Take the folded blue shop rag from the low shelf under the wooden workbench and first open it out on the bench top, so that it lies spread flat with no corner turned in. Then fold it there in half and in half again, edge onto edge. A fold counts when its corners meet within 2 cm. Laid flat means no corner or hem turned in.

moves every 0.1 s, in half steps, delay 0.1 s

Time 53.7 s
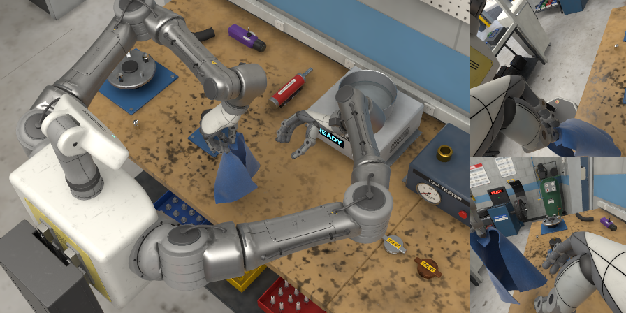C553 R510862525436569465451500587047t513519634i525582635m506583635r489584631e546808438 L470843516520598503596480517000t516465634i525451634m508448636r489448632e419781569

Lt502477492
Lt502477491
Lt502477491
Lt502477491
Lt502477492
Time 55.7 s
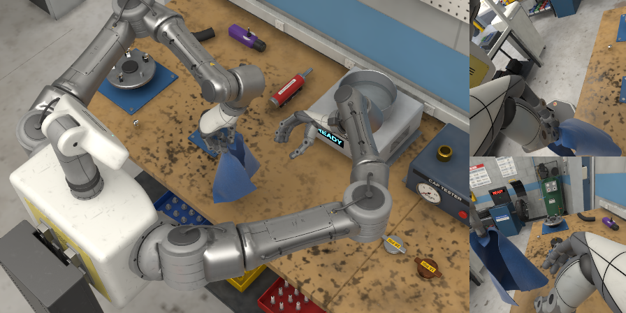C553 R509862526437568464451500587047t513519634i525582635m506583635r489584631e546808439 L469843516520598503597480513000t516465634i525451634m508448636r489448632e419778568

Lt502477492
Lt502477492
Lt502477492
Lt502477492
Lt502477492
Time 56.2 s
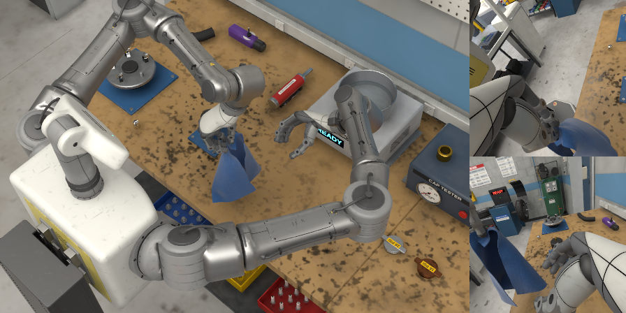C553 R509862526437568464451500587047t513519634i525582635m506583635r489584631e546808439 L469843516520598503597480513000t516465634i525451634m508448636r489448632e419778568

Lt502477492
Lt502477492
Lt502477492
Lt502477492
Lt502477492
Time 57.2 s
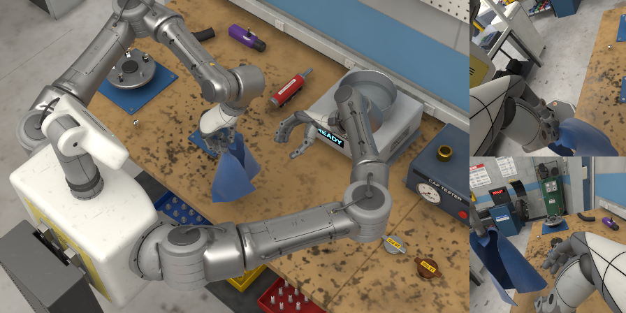C553 R509862526436568464451500587047t513519634i525582635m506583635r489584631e546808439 L469843516520598503597480513000t516465634i525451634m508448636r489448632e419778568

Lt502477492
R493502496t500502500i500498500m500498500r500497500 Lt502477492
R482512487500502503500t501505500i500495500m500494500r500494500 Lt502477492
R469526477499506504500m500495500 Lt502477492
R455540467497508506500t501504500i500495500m500495500r500495500 Lt502477492
R447546460496510507500t501504500i500495500m500495500r500495500e506524467 Lt502477492
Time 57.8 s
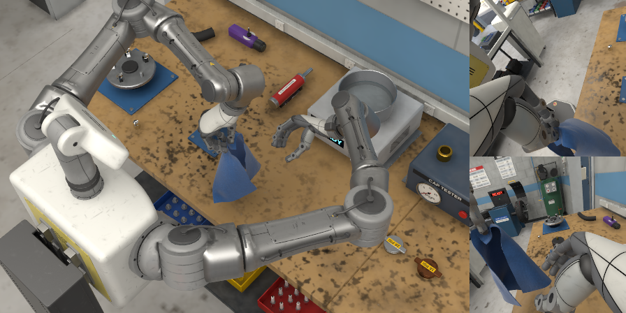C553 R506865523435567465452500588039t514523634i525578635m506578635r489579631e547810436 L469843516520598503597480513000t516465634i525451634m508448636r489448632e419778568

R443550459496510507500i500495500e504524466 Lt502477492
R444548460497508506500t501504500i500497500e502528472 Lt502477492
R450542468499506504500t500504499i500497499r500499500e499526483 Lt502477492
R459534476499504504500t500499500i500499500 Lt502477492
R467526483t500499500 Lt502477492
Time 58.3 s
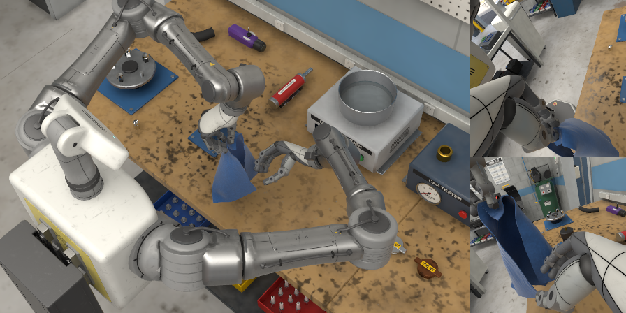C553 R492878513428562468459500591028t515528634i525572635m506573635r489574631e548816427 L469843516520598503597480513000t516465634i525451634m508448636r489448632e419778568

R470524486t500505500i500498500m500498500r500496500 Lt502477492
R468522487t501511498i499495499m500497499r500494500 Lt502477492
R470520489t500500501i500501500m500500501r500501500 Lt502477492
R474516490t499496501m500501501r500503500 Lt502477492
R481510494 Lt502477492
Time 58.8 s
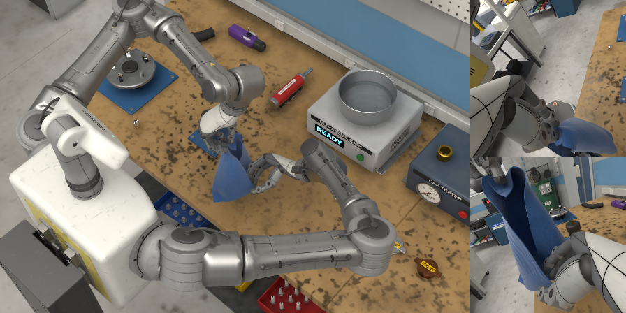C553 R484885510427561468460500592019t516535633i524569635m506571635r489569631e547820425 L469843516520598503597480513000t516465634i525451634m508448636r489448632e419778568

R490504496 Lt502477492
Rm500500499 Lt502477492
Lt502477492
Lt502477492
Lt502477492
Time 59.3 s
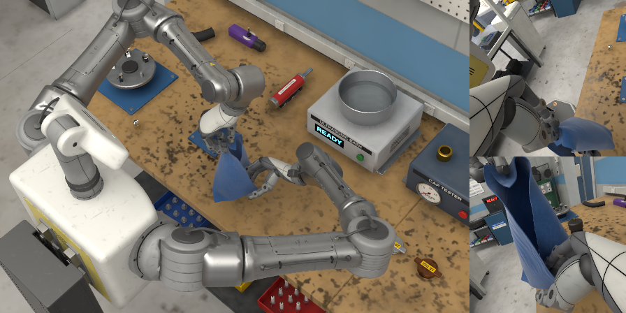C553 R482887509427561468460500592027t515529634i525572635m506572635r489573631e547821425 L469843516520598503597480513000t516465634i525451634m508448636r489448632e419778568

Lt502477492
Lt502477492
Lt502477492
Lt502477492
Lt502477492
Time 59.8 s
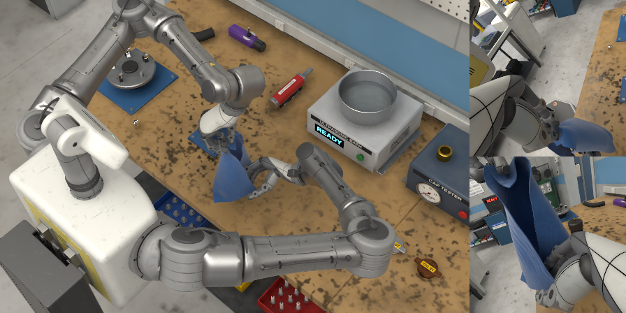C553 R482886509427561468460500592027t515529634i525572635m506572635r489573631e547821425 L469843516520598503597480513000t516465634i525451634m508448636r489448632e419778568

Lt502477492
Lt502477492
Lt502477492
Lt502477492
Lt502477492
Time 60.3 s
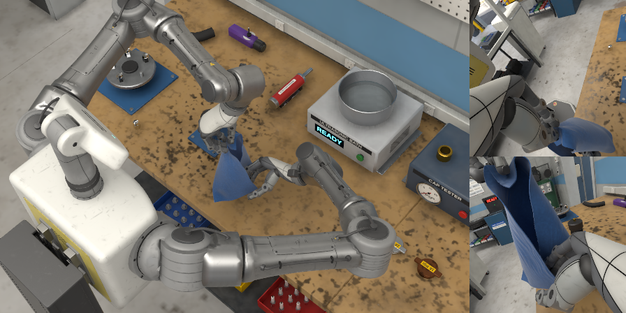C553 R482886509427561468460500592027t515529634i525572635m506572635r489573631e547821425 L469843516520598503597480513000t516465634i525451634m508448636r489448632e419778568

Lt502477492
Lt502477492
Lt502477492
Lt502477492
Lt502477492
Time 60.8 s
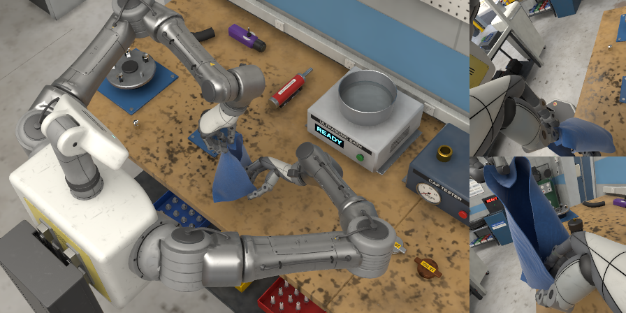C553 R482886509427561468460500592027t515529634i525572635m506572635r489573631e547821425 L469843516520598503597480513000t516465634i525451634m508448636r489448632e419778568

Lt502477492
Lt502477492
Lt502477492
Lt502477492
Rt501503500i500499500m500499500r500498500 Lt502477492
Rt501506500i500496500m500496500r500495500 Lt502477492
Rr500495500 Lt502477492
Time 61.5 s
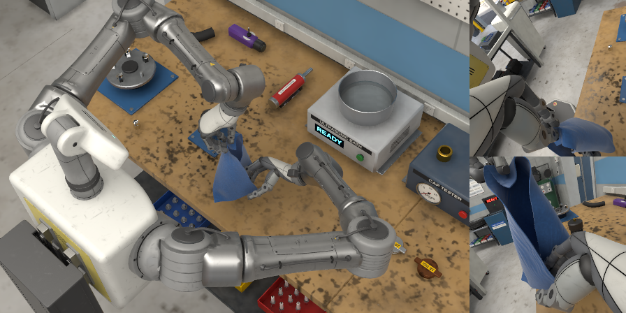C553 R482886509427561468460500592025t515530634i525572635m506572635r489572631e547821425 L469843516520598503597480513000t516465634i525451634m508448636r489448632e419778568

Rt501505500i500496500m500496500r500495500 Lt502477492
Rt501505500i500496500m500496500r500495500 Lt502477492
Rt501505500i500496500m500496500r500495500 Lt502477492
Rt501505500i500495500m500496500r500495500 Lt502477492
Rt501505500i500495500m500496500r500494500 Lt502477492
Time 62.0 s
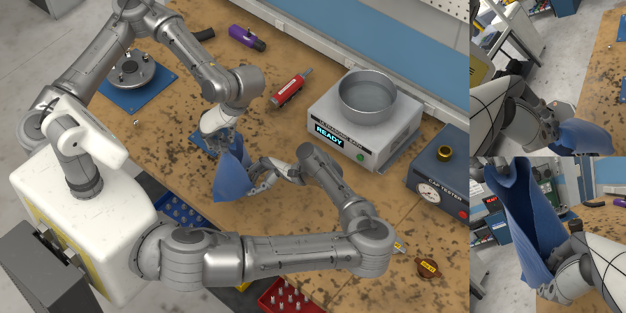C553 R482886509427561468460500592010t517539635i525565635m506565635r489564632e547821425 L469843516520598503597480513000t516465634i525451634m508448636r489448632e419778568

Rt501505500i500495500m500496500r500494500 Lt502477492
Rt501504500i500495500m500496500r500494500 Lt502477492
Rt501504500i500495500m500496500r500494500 Lt502477492
Rt501505500i500495500m500496500r500494500 Lt502477492
Rt501506499i500494499m500495500 Lt502477492
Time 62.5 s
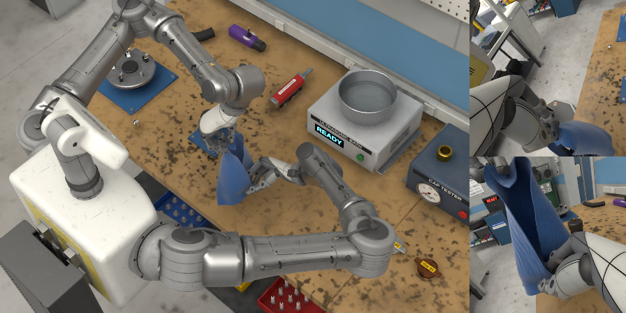C553 R482886509427561468460500592000t517543635i525559636m506559635r489555632e547821425 L469843516520598503597480513000t516465634i525451634m508448636r489448632e419778568

Rt501507499i500493498m500495500 Lt502477492
Rt501503499i499496499m500494500 Lt502477492
Rt501505499m500498499 Lt502477492
Rt502513496i498492498m500496498 Lt502477492
Rt502520493i497489496m500495497 Lt502477492
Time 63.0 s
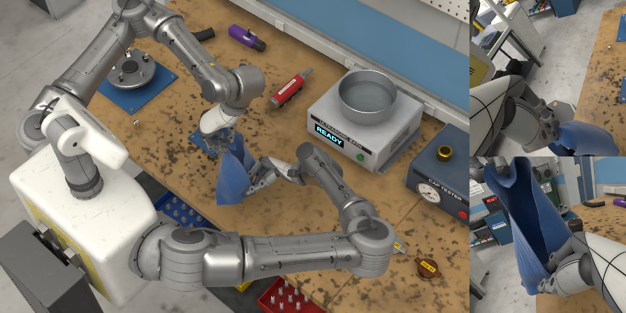C553 R482886509427561468460500592000t517542636i526557637m507556636r489551632e547821425 L469843516520598503597480513000t516465634i525451634m508448636r489448632e419778568

Rt503524491i497487495m499493496 Lt502477492
Rt503523491 Lt502477492
Rt503523492i497487495 Lt502477492
Rt503523492m500494497 Lt502477492
Rt503523492 Lt502477492
